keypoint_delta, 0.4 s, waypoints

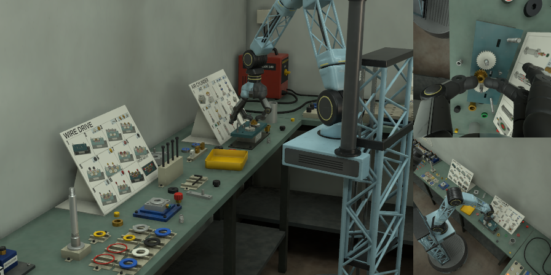R 206 707 2664, -1 100 0, -96 -1 27, 10, tips 0 -20 158, 30 94 176, 0 13 160, -30 94 177. Base. Camera 809, 0 28 96, 100 1 0

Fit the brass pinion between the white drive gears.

R504510504482500503501498497t500508495i500500500m500486492r500500500 B500500500
